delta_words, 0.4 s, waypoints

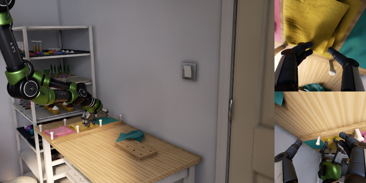R -250 504 1560, 4 85 52, -95 20 -25, 100, tips 0 -59 146, 12 58 147, -12 58 147. L -316 562 1663, -4 100 -5, 60 6 80, 40, tips 0 29 146, 12 -28 147, -12 -27 147. Base. Camera 1383, -1 21 98, 100 3 0

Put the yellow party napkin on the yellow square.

R right 0 tipaway 0 open 1t500500500i500500500m500501500 L right 1 down 4 away 1 tipaway 0t500500500i500500500m500499500 B500500500
